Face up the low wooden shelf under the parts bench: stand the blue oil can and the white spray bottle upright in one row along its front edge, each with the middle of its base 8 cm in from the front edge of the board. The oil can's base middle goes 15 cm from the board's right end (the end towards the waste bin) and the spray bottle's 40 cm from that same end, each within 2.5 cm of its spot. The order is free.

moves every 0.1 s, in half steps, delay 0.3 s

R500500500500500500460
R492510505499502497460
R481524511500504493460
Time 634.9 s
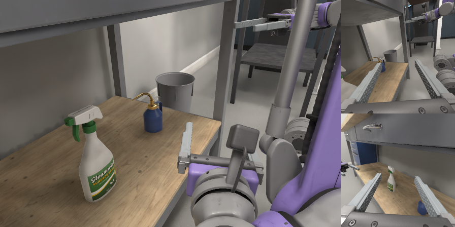C529 R552528429407507465465505594080e622439425 L518556337513507599599505487080e542471299

R467544522500508486460
R452566531498512477465
R443580537500514474500
R440586538501516472500
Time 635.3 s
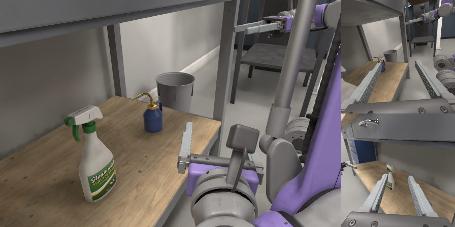C529 R549532431406511467467507594041e621440426 L518556337513507599599505487080e542471299

R440588535502518471500
R439588532504520472500
R437586531507520474500
R437586531509520475500
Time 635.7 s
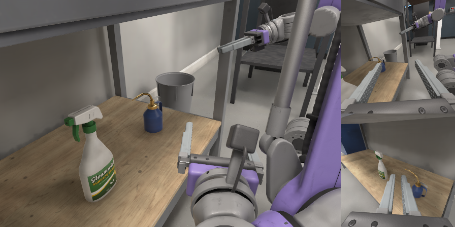C529 R536550439407529477480513597014e614446428 L518556337513507599599505487080e542471299

R437584528508522477500
R433582526509522479500
R432580528509520479500
R433580531506520480500
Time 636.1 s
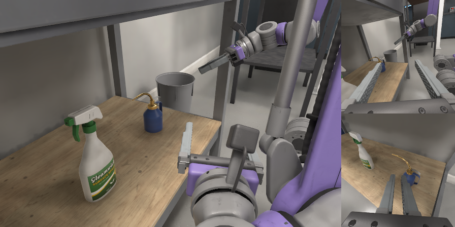C529 R522569446412547493497510599014e605454428 L518556337513507599599505487080e542471299

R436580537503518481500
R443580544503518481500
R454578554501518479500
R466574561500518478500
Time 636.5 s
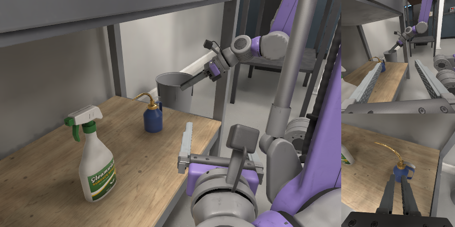C529 R507587452420560508513504599014e595465427 L518556337513507599599505487080e542471299

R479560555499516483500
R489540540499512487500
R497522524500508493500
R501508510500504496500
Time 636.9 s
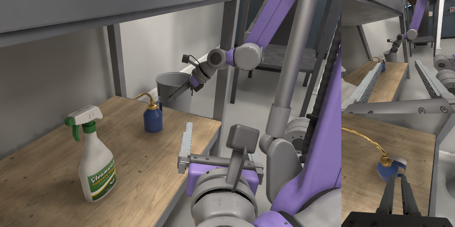C529 R497604464432571517526501597014e588478428 L518556337513507599599505487080e542471299

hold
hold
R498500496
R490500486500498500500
